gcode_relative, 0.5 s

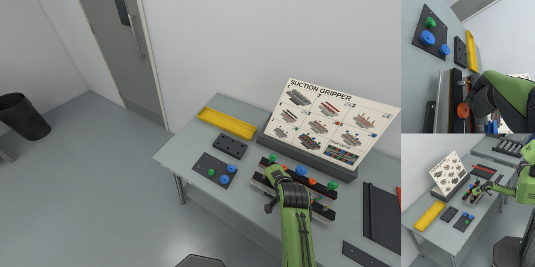R 482 -240 967, 24 -47 -85, 90 44 1, 0, tips 9 60 112, 18 52 122, 7 47 63, -10 43 55. Base. Camera 134 17 1597, 66 11 -75, 17 -99 0

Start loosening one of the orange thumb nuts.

G91 G1 X0.1 Y0.7 Z-0.1 A0.0 B0.0 C0.0 S26.4
M100 (thumb) -7.0 -56.0 19.1
M100 (index) -8.3 57.6 27.6
M100 (middle) 0.0 0.0 7.7
M100 (ring) 0.0 -2.6 10.3
M100 (base) -0.3 0.0 -0.1
